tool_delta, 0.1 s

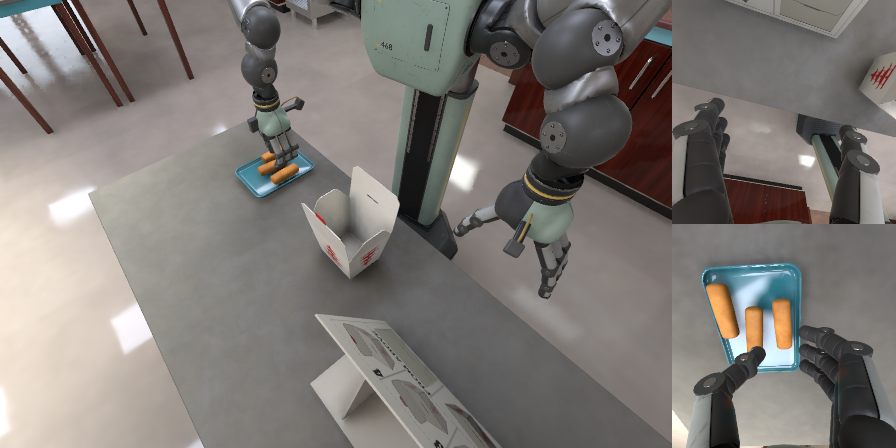R -179 595 709, 0 100 0, 65 0 -76, 38, tips 0 -31 145, 23 25 146, 0 25 146, -23 25 146. L 248 462 294, 0 100 0, -76 0 65, 126, tips 0 76 145, 23 -74 147, 0 -74 147, -23 -74 147. Base. Camera 1531, -3 79 62, 100 4 0

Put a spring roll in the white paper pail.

R499499515500500500494t500508499i500497500m500497500r500497500 L500500500
